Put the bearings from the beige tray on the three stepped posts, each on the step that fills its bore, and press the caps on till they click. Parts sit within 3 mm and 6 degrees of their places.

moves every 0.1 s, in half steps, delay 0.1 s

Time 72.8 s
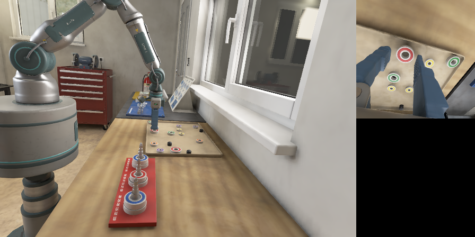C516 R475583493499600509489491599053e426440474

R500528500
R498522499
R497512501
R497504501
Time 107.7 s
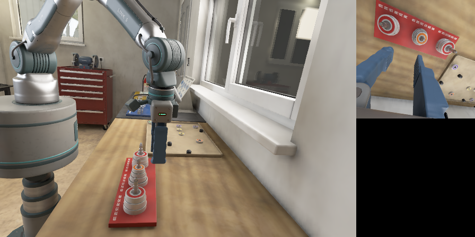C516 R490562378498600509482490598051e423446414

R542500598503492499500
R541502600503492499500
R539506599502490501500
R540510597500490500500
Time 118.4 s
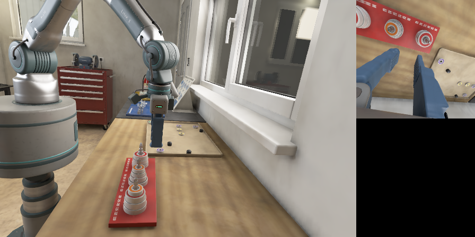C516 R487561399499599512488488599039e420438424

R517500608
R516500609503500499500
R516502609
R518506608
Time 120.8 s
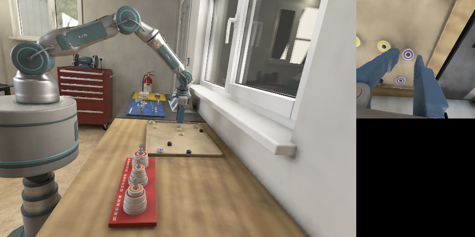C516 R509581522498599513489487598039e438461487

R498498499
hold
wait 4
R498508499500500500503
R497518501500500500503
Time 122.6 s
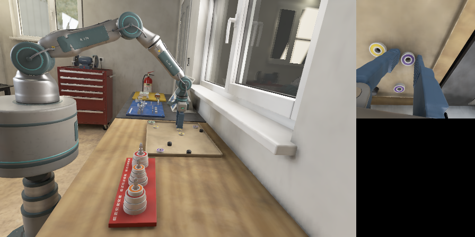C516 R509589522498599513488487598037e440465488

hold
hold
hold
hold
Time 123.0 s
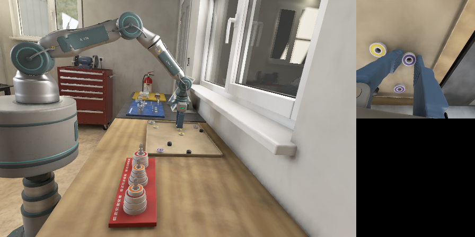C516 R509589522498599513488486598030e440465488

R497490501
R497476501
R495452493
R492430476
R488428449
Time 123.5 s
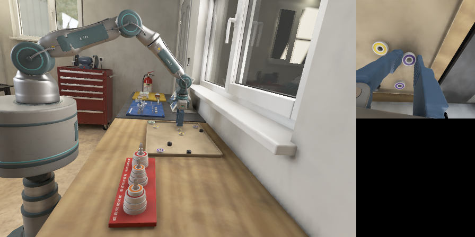C516 R509583521499599513488486598030e437459486

R479448417
R473470399
R473480391500500500500
R474482390
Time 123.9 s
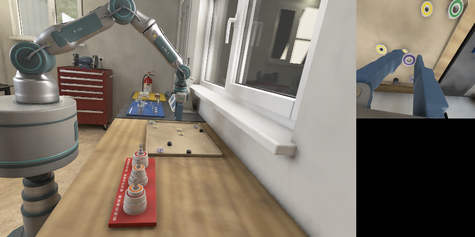C516 R504573502499599514488486598030e433448474

R474482390
R473482391
R473484391
R471484391
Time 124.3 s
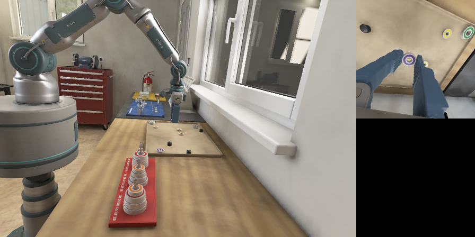C516 R499570479499599515488485598030e429441461

R472482389
R474482390
R473484391
R473482391
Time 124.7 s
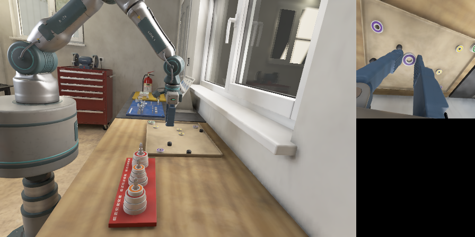C516 R493567455499599515488485598030e425436449

R471482391
R471484391
R474484390
R474486390
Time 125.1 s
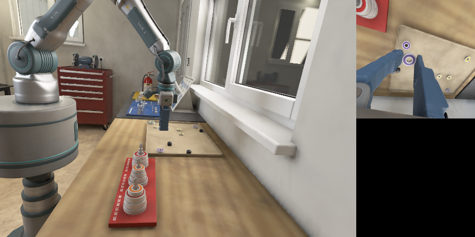C516 R487564431499599515488485598030e421434437

R474490390
R471494391
R471496391
R473496391
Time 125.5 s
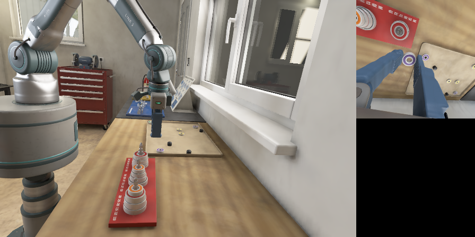C516 R482562407498599515488485598030e418435425

R474496390
R473500399
R477506414
R484512440
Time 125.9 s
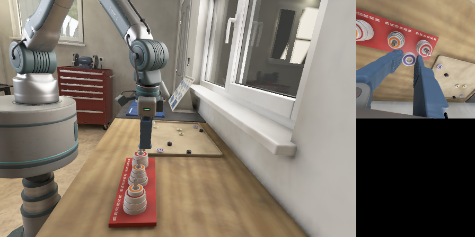C516 R477562384498599515488485598030e416439414

R490516468
R495512488
R496506498
hold
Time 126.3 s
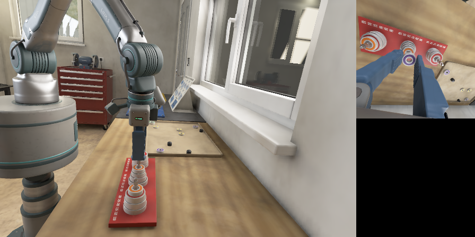C516 R475566377498599514488486598030e417442411

hold
hold
R499510502
R501524503
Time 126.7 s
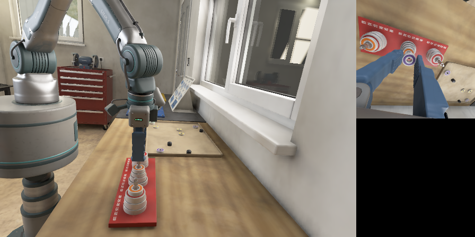C516 R475567377498599514488486598030e417442411

R499528502
R497524501
R497518501
R497514501
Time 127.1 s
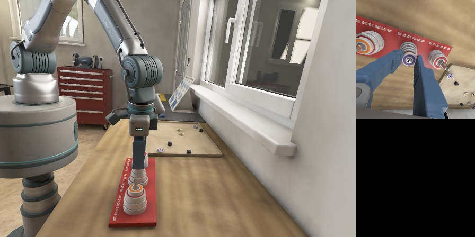C516 R475573378498599514488486598030e419445410

R497508501
hold
hold
R497500501500500500514
R497500501500500500507
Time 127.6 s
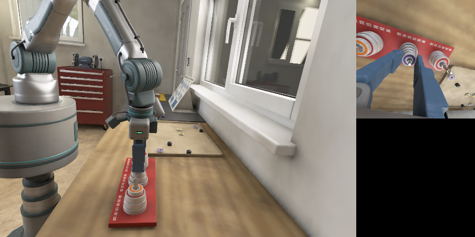C516 R475574378498599514488486598030e420446409

hold
hold
R498496499
hold
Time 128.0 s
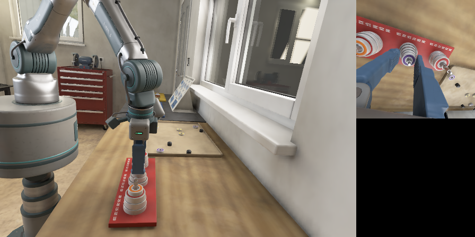C516 R475574378498599514488486598037e420446409

R498488499
R498474499
R500456504498502499500
R502440514498504499500
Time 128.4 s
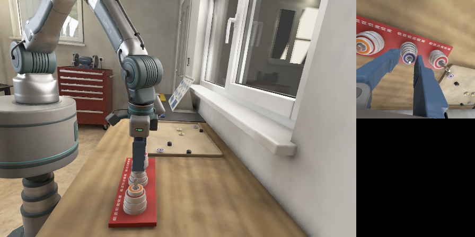C516 R476570378498599514489486598037e418443411

R505442530500512500500
R512462547500524500500
R515484557502534501500
R518494561502536501500
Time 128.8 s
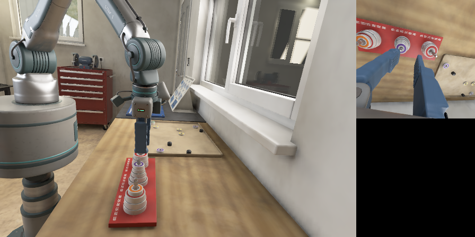C516 R478562387500599513505487599037e416437417

R517496558501538498500
R515496559501538498500
R515496559500538500500
R517496558500538500500
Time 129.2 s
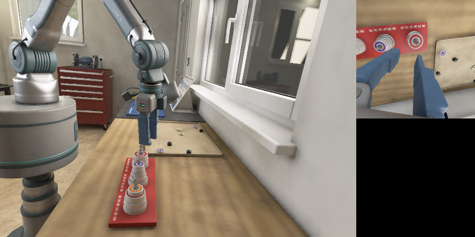C516 R482561399504599513533487593037e416435424

R517498558501536498500
R515498559501536498500
R515496559501538498500
R515496557500538500500
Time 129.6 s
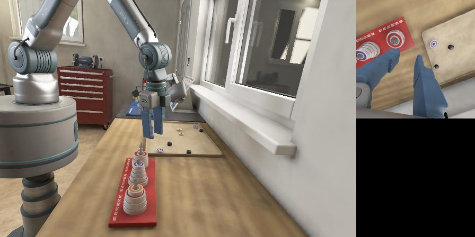C516 R486561412508599511558486580037e417432431

R515498557502536501500
R517500558503536499500
R514506557501538498500
R514516552500538500500
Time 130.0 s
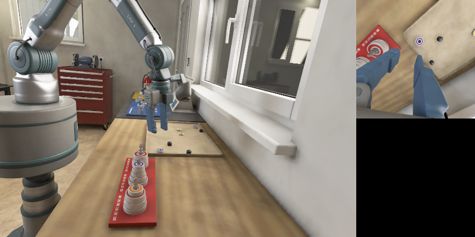C516 R490562424511599508578486561037e418432438

R511530544500536500500
R509546531500536500500
R503556520501532498500
R500564509501524498500
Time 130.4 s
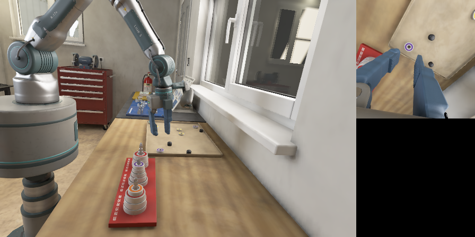C516 R493572432513599505592486538037e424436441

R497556501500514500500
R496538500
R497518501
hold
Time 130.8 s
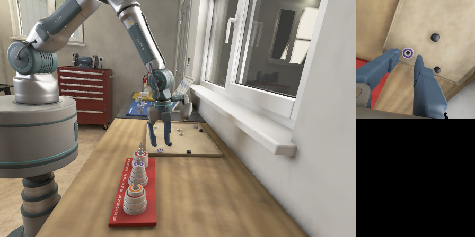C516 R493582432513599505594487532037e429441441

hold
hold
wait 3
R496506503
R495518504
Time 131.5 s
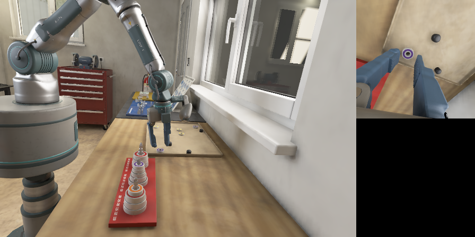C516 R493582432513599505594486532037e429442441

R495526504
R496528503
R497522501
R497512501
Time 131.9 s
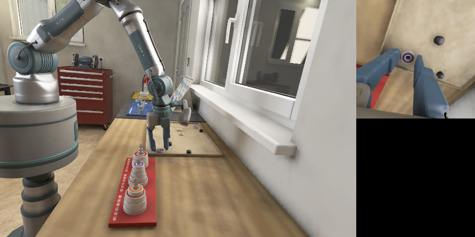C516 R493588433513599505594487532037e432446440

R497504501
hold
hold
R497500501501500498463
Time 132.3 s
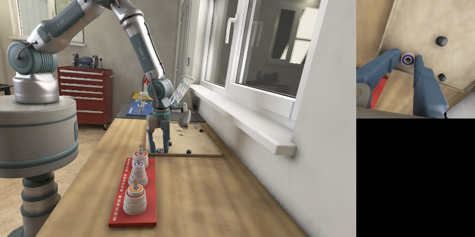C516 R493589433513599505594487532037e433446440

hold
hold
hold
R499490502
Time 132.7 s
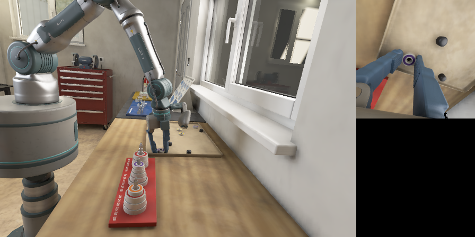C516 R493589433513599505594486532031e433446440

R499476502
R497450501498496499500
R496420500500492500500
R496406498500482500500
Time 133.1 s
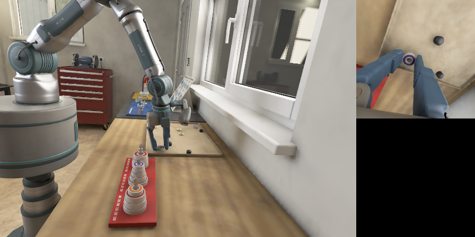C516 R493582433513599505593486534030e427440441

R497408492500472500500
R495424475500464500500
R491446452500462500500
R486468435500462500500
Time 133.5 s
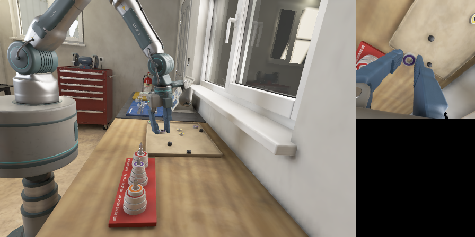C516 R492564429512599507583486554030e419432439

R485484425500462500500
R482494421500464500500
R482498421499464502500
R482498421497462501500
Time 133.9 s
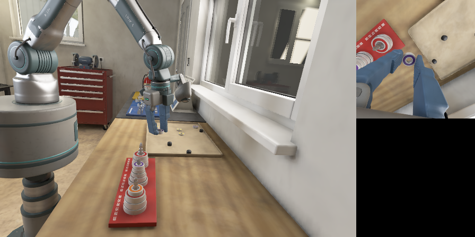C516 R489562412510599511565485575030e418434430

R482498421498462499500
R482498421500462500500
R484496422500462500500
R484498422498462499500
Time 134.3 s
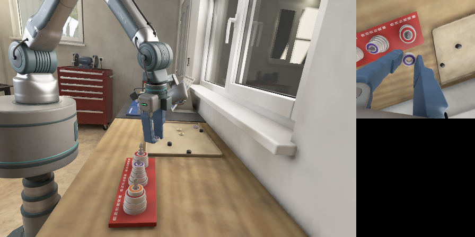C516 R486562395506599513541486590030e418438420

R482498421498464499500
R482498421498464499500
R483496419498462499500
R483498419499462502500
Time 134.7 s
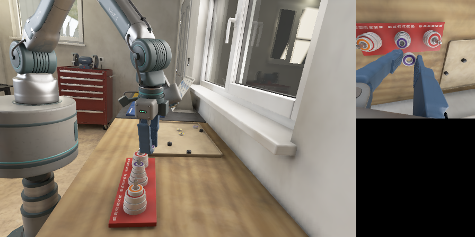C516 R482562378503599514514485598030e418443411

R480498416499464502500
R482500417498472499500
R484502422498484499500
R487508442498494499500
